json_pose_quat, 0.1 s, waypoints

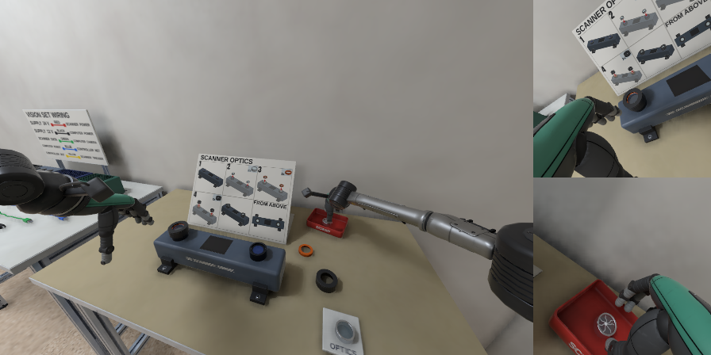R 761 -171 56, 20 -4 -98, 96 -20 20, 45, tips 15 18 124, 24 77 126, 6 78 125, -10 42 58, -22 41 52. L 442 354 193, 0 0 -100, -100 0 0, 96, tips 15 12 123, 21 -106 124, 4 -106 125, -13 -107 122, -28 -104 102. Base. Camera 159 10 476, 91 10 -40, 10 -100 -1
{"right": {"position": [0.761, -0.171, 0.056], "rotation": [0.077, 0.772, 0.627, 0.066], "gripper": 0.045, "thumb": [0.015, 0.018, 0.124], "index": [0.024, 0.077, 0.126], "middle": [0.006, 0.078, 0.125], "ring": [-0.010, 0.042, 0.058], "little": [-0.022, 0.041, 0.052]}, "left": {"position": [0.442, 0.354, 0.193], "rotation": [0.001, 0.707, -0.707, 0.000], "gripper": 0.096, "thumb": [0.015, 0.012, 0.123], "index": [0.021, -0.106, 0.124], "middle": [0.004, -0.106, 0.125], "ring": [-0.013, -0.107, 0.122], "little": [-0.028, -0.104, 0.102]}, "base": [0.000, 0.000, 0.000]}

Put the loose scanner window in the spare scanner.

{"right": {"position": [0.702, -0.166, 0.087], "rotation": [0.064, 0.809, 0.582, 0.055], "gripper": 0.058, "thumb": [0.014, 0.011, 0.124], "index": [0.024, 0.084, 0.125], "middle": [0.006, 0.084, 0.125], "ring": [-0.010, 0.041, 0.063], "little": [-0.021, 0.040, 0.056]}}
